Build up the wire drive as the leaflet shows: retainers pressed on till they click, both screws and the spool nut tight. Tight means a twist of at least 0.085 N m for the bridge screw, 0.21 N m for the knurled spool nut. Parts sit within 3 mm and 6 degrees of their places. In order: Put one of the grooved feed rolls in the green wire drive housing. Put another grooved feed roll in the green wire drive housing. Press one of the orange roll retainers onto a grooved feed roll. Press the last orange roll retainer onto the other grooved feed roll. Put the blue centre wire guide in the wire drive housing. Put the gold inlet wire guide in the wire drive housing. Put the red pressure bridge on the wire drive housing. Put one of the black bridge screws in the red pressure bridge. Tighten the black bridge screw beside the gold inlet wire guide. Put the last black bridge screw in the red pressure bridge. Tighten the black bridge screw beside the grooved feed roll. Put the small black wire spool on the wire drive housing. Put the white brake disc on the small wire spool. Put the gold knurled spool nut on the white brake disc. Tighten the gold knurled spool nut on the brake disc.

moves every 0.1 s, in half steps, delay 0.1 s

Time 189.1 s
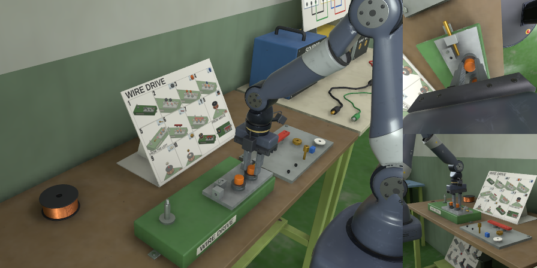C530 R543659477500600500577500436025e588537443

R502498500500500500510
hold
R502498500
R506490505
R513476512
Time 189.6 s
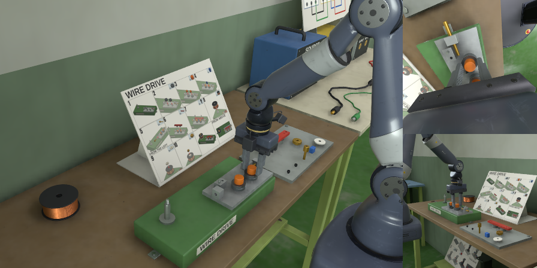C530 R544658477500600500577500436035e589537442

R531470528
R559474549
R575482565500500500491
R578488571
R578494573
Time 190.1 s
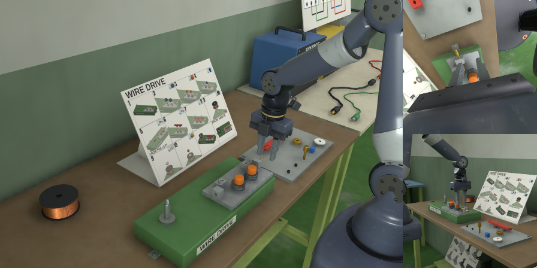C530 R559652491499600500577500436026e598535444

R580502574
R582508574
R582512572
R582516574
R580518574
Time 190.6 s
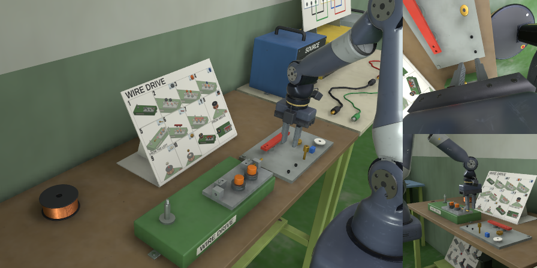C530 R580654511499600500577501436026e603538454

R578522571
R579528569
R575536567
R573542567
R560542555
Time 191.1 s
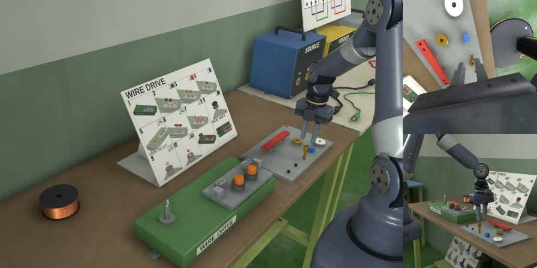C530 R600663530499600500577500436026e609545470

R538538535
R520526518
R507512507
hold
hold
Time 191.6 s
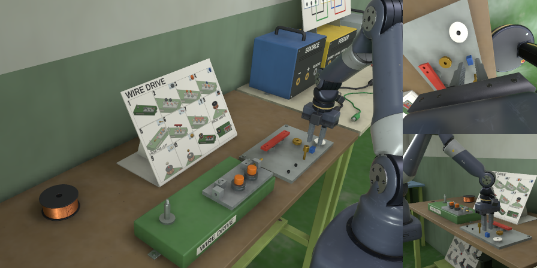C530 R606669536500600500577500436026e611549477

hold
hold
hold
R498498498
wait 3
R500516498500504500500
